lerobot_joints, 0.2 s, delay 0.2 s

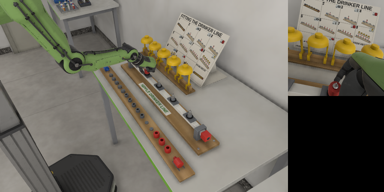R joints 15 -4 63 -36 29, 588 -94 100, 14 35 -93, 93 -37 0, 19, tips 15 23 124, 15 71 126, 7 43 73, -10 40 65. Torso joints 937. Base. Camera -48 -939 786, 45 63 -63, 78 -62 -7
{"j1.pos": 15.1, "j2.pos": -3.8, "j3.pos": 63.4, "j4.pos": -36.3, "j5.pos": 28.7, "grip.pos": 20, "thumb_x.pos": 15.1, "thumb_y.pos": 23.0, "thumb_z.pos": 124.0, "index_x.pos": 15.3, "index_y.pos": 70.8, "index_z.pos": 125.7, "middle_x.pos": 6.5, "middle_y.pos": 43.2, "middle_z.pos": 73.0, "ring_x.pos": -9.7, "ring_y.pos": 40.3, "ring_z.pos": 65.3, "t1.pos": 936.7, "forward.pos": 0.0, "left.pos": 0.0, "turn_left.pos": 0.0}

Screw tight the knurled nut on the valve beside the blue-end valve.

{"j1.pos": 18.2, "j2.pos": -4.4, "j3.pos": 61.8, "j4.pos": -41.8, "j5.pos": 13.2, "grip.pos": 20, "thumb_x.pos": 15.4, "thumb_y.pos": 23.2, "thumb_z.pos": 124.1, "index_x.pos": 15.3, "index_y.pos": 70.6, "index_z.pos": 125.7, "middle_x.pos": 6.5, "middle_y.pos": 43.3, "middle_z.pos": 74.2, "ring_x.pos": -9.7, "ring_y.pos": 40.2, "ring_z.pos": 65.5, "t1.pos": 936.7, "forward.pos": 0.0, "left.pos": 0.0, "turn_left.pos": 0.0}
